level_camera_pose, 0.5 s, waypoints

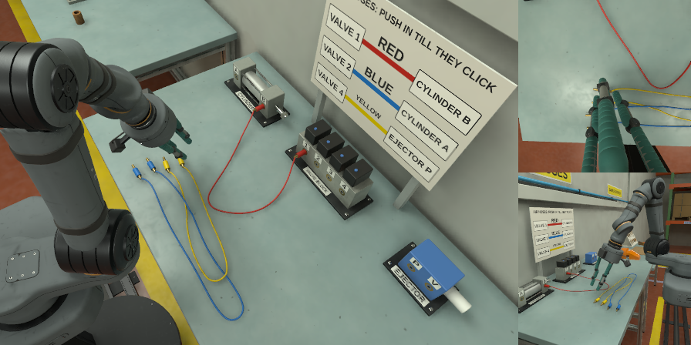R -177 708 559, 21 92 33, 95 -11 -30, 34. Base. Camera 787, 3 83 56, 100 -3 0
R456677390521592533595489470034 B500500500

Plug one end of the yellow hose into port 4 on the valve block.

R454688389501600501592500460034
